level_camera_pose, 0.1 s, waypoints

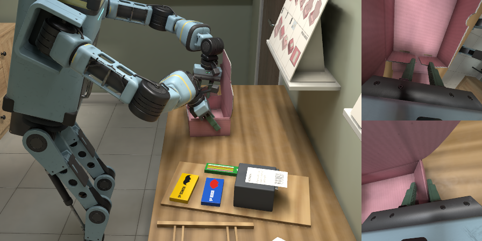R 122 729 1377, 57 82 2, 5 -1 -100, 28. L 83 697 1590, -17 99 -1, -98 -17 -5, 33. Base. Camera 770, -1 46 89, 100 1 0
R531682594557582502505499400028 L521674648483599499402483495033 B500500500

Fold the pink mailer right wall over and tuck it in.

R531684593557582503505500400019 L521677648484599499401484495035
